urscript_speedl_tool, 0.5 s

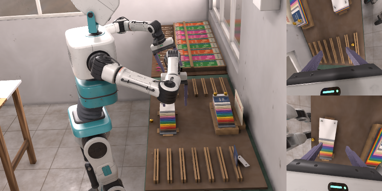R 99 925 1676, 0 100 -3, 100 0 -5, 100. L 108 846 1975, 34 94 -5, -93 35 13, 100. Base. Camera 1039, -3 46 89, 100 7 0

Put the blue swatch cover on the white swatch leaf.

speedl(in_tool([-0.204, 0.122, -0.010, -0.01, -0.11, 0.00]), a=5) # right
rq_move(56) # right
speedl(in_tool([0.000, 0.000, 0.000, 0.00, 0.00, 0.00]), a=5) # left
rq_move(56) # left
set_base([0.000, 0.000, 0.000])
